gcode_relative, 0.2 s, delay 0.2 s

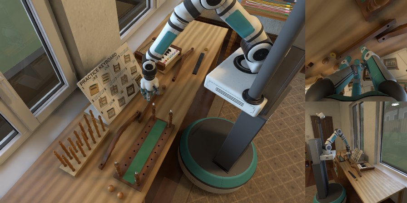R 409 352 98, 0 0 -100, 95 32 -1, 35, tips 0 26 130, 26 -4 155, 14 20 155, -13 22 155, -26 -1 155. Base. Camera -159 909 1017, 44 -45 -77, -71 -70 0

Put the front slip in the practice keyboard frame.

G91 G1 X0.0 Y0.0 Z0.0 A0.0 B0.0 C0.0 S51.4
M100 (thumb) 0.0 -44.0 20.5
M100 (index) 39.7 -14.6 -3.0
M100 (middle) 17.2 23.3 0.1
M100 (ring) -17.2 22.3 0.6
M100 (little) -41.3 -16.6 -2.9
